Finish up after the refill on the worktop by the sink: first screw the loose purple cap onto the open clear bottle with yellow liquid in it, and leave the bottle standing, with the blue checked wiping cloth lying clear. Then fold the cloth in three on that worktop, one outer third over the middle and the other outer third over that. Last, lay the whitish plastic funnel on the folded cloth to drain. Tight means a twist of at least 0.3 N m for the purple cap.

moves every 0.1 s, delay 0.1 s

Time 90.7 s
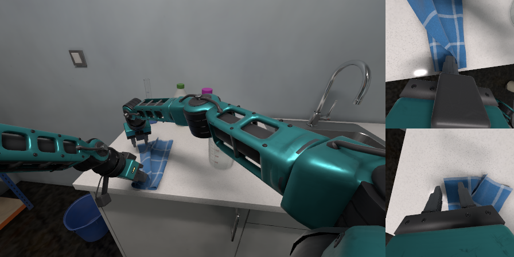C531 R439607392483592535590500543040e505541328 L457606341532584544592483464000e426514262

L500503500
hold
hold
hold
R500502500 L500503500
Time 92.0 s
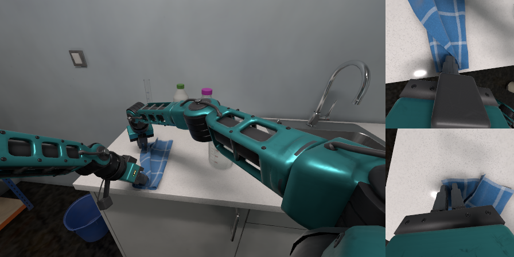C531 R441610393483592535590500543010e505543329 L457608342532584544592483465000e426516262

R503505502
R504506502
R504506502
R504506502
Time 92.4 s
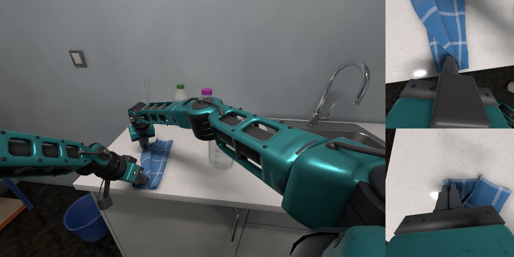C531 R442610394483592536590500543007e507542330 L457608342532584545592483465000e426516263

hold
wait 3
R501503501
R501501501
R500499500
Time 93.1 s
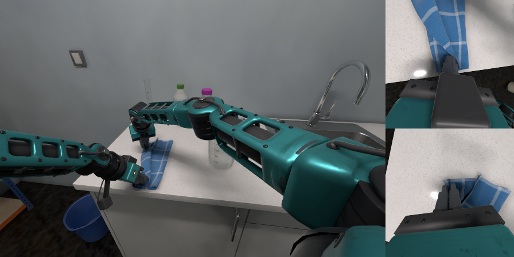C531 R442609394483592535590500543007e507542330 L457608342532584544592483465000e426516262

R500496500
R501489501498502501500
R504483502496503502500
R507479502495505503500
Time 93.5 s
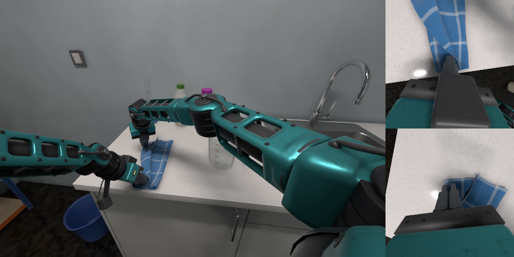C531 R443606394483593534591501542007e508541331 L457608342532584544592483465000e426515262

R510478503494507504500
R514479504492510506500
R517483504489511507500
R518489504489512507500
